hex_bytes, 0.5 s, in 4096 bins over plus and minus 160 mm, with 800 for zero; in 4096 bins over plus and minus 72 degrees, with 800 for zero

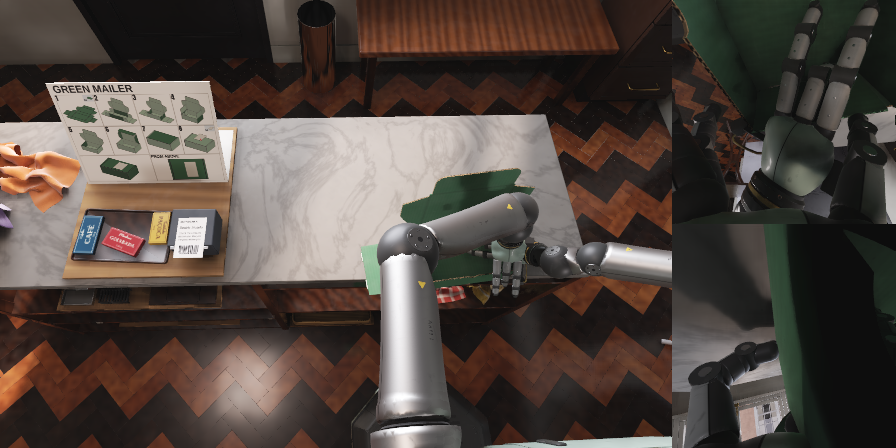R 461 1077 423, -27 79 55, -96 -17 -22, 5, tips 0 -13 128, 23 81 143, 0 9 129, -23 78 145. L 454 1008 352, 30 95 4, 13 -8 99, 126, tips 0 79 143, 23 -102 129, 0 -74 147, -23 -102 129. Base. Camera 1940, 1 92 40, 100 -1 0

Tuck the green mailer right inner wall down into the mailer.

800800800800800800FFF8007DA8258008008008008338338007F47FF80E7FA80D8007FF8070B38007BA815800800800800800800800800800800800800
